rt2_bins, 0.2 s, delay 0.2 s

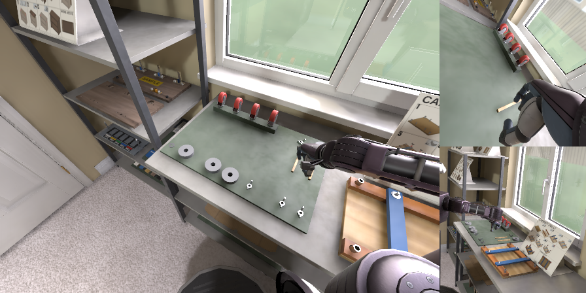R 373 -359 84, 0 -1 -100, 97 -24 0, 23, tips 13 15 90, 14 63 92, 5 37 62, -8 34 55, -18 32 50. Base. Head -15 49. Camera 125 -23 553, 63 -17 -75, -26 -97 0

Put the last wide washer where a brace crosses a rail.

0 152 167 126 128 128 140 184 128 128 128 128 128 128 128 128 128 128 128 128 128 128 128 128 128 128 128 128
